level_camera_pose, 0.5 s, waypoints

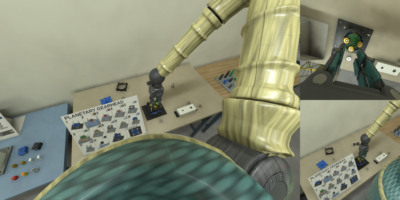R 37 634 457, 0 100 0, 94 0 35, 33. Base. Head -21 53. Camera 793, 0 80 60, 100 0 0
R509658364500600500594500535033 B500500500 E500500

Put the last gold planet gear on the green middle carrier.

R476665396500600501596499528042
